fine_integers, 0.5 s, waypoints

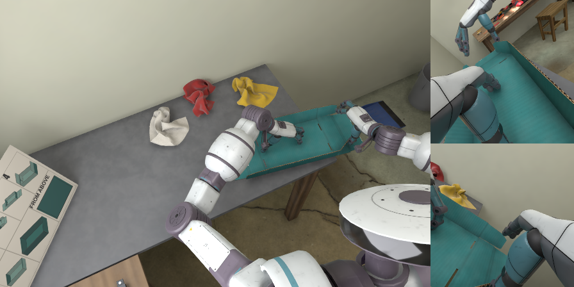R 672 -343 815, 37 -1 -93, 93 -2 37, 119, tips 21 -14 151, 30 125 155, 6 130 154. L 693 -82 756, 1 -1 -100, 2 100 -1, 119, tips 21 20 148, 30 -135 150, 6 -139 149. Base. Camera 47 354 2007, 51 -12 -85, -29 -96 -4
67234,-34292,81515,20363,19864,3781,11900,2136,-1448,15115,2955,12488,15504,563,13016,15406,69340,-8219,75590,339,31287,-179,11900,2095,1958,14815,2984,-13535,15022,558,-13911,14892,0,0,0

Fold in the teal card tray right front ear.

70147,-31942,81755,20361,19853,3773,11900,2192,-1089,15112,2970,12961,15326,559,13032,15405,69208,-7976,73871,391,31491,-113,11900,2143,1786,14852,2984,-13452,15014,605,-13604,15035,-6,-38,-4
